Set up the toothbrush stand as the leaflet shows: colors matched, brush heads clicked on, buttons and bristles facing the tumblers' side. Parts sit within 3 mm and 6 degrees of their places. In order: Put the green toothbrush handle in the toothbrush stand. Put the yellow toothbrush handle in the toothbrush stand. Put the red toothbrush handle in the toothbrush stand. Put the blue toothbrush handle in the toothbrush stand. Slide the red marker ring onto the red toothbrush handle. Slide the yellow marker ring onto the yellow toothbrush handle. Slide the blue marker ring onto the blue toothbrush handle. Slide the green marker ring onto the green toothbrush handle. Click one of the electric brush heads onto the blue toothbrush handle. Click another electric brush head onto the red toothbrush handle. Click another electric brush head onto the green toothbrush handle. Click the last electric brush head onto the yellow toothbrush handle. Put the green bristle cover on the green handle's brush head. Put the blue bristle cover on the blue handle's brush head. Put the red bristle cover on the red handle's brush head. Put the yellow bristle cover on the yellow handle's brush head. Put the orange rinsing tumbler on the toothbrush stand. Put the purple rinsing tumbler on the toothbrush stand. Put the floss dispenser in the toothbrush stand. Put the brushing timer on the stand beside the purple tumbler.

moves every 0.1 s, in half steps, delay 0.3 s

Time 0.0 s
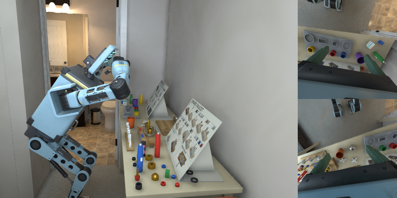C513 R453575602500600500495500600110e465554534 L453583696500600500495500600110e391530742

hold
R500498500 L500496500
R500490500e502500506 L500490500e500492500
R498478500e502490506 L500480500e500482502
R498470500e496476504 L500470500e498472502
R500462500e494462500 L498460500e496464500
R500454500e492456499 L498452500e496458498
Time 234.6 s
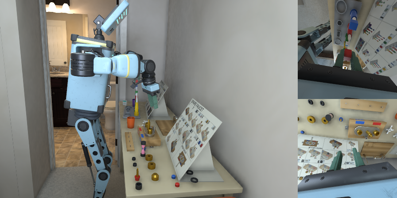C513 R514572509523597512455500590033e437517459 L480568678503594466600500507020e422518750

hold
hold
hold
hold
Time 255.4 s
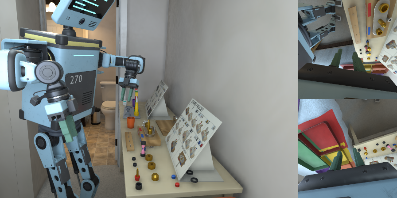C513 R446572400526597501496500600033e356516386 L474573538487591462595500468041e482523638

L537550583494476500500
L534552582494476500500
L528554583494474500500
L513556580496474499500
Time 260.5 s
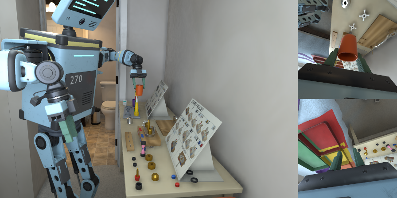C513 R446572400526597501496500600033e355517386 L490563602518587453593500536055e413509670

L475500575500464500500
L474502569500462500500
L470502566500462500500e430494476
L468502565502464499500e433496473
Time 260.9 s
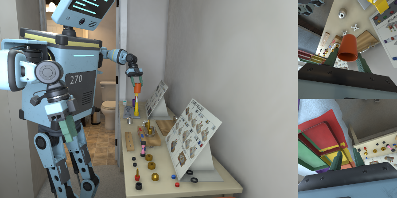C513 R446572400526597501496500600033e355517386 L486563617529586459582500557055e399507668

L467502563500464500500
L466504557501462502500
L466508553501464502500
L475514535500474500500
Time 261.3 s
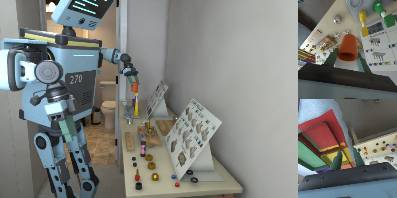C513 R446572400526596501496500600033e355516386 L480563632540586468563499578055e383505663

L485520517500486500500
L490524509500490500500
L490524509500490500500e510442491
L489542506502492499500e528418495
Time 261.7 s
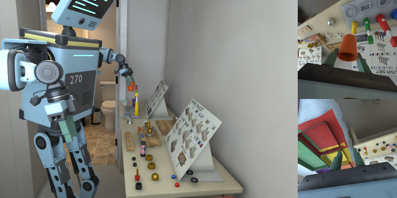C513 R446572400526597501496500600033e355516386 L473565643546586479541500591055e372503656

L487576498e537458509
L489598491e543500524
L493608490e565502534
L493608485e564524536
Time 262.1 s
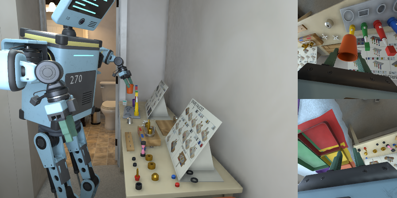C513 R446572400526597501496500600033e355516386 L471574644547587483535499594055e377493656

L492606482e535566531
L495590483e509584520
L494568489e501572510
L496542495e499544504
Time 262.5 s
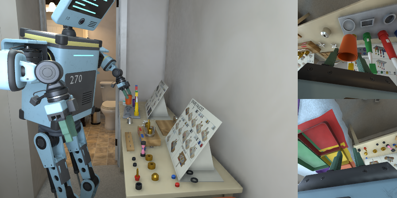C513 R446572400526597501496500600033e356516386 L469597642547586482536500593055e388500664

Le501518502
L500502500
L500500500
hold
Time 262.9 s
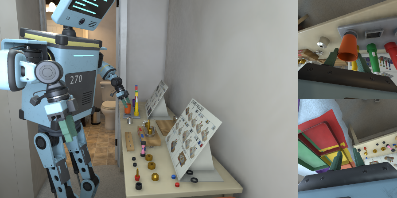C513 R446572400526597501496500600033e355516386 L469610640547586483535499594055e388510665

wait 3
L501502502498500501500
L501506502
L501508502499500503500
L500508500
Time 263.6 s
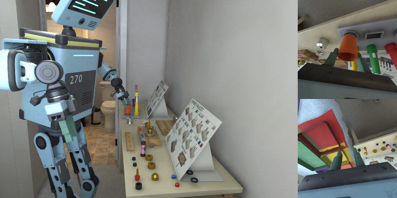C513 R446572400526597501496500600033e356516386 L469610640547586483535499594055e388510665

L500508500500500500500
L500508500
L500508500
L500508500
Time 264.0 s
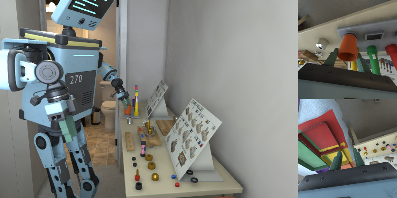C513 R446572400526597501496500600033e355516386 L469611640546587482535501594055e390511666

L500508500
L498506501
L498504501
hold
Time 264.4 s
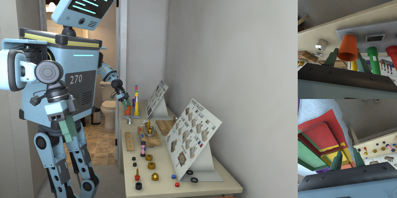C513 R446572400526597501496500600033e355516386 L469613640547587482535500594055e390512666

hold
hold
hold
hold
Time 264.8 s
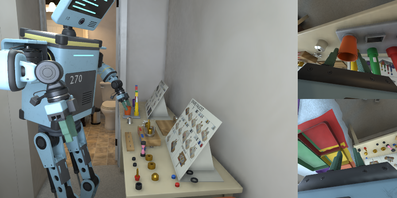C513 R446572400526597501496500600033e355516386 L469614640547587482535500594055e390513666

L500502500501500502514
hold
L500500500
hold
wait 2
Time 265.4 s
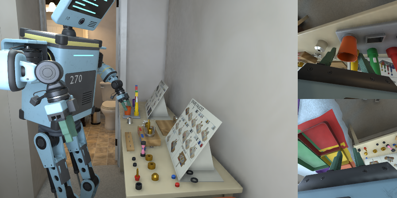C513 R446572400526597501496500600033e355516386 L469614640546587482535500594069e390513666

L500476500e492482496
L497454503500500500507e491458492
L483452520500498500500e493436490
L472462536501494502500e498426488
L464478545501492502500
